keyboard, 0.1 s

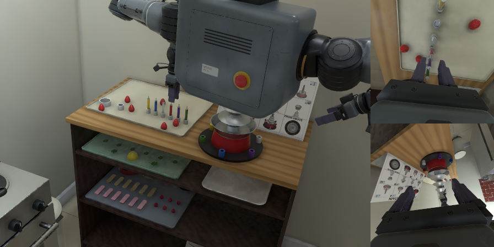R 542 591 1178, -58 64 50, -65 0 -76, 94. L 0 743 1566, 0 100 0, 41 0 91, 32. Base. Camera 861, 4 49 87, 100 -7 0

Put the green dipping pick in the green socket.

L> d15 f1 s7
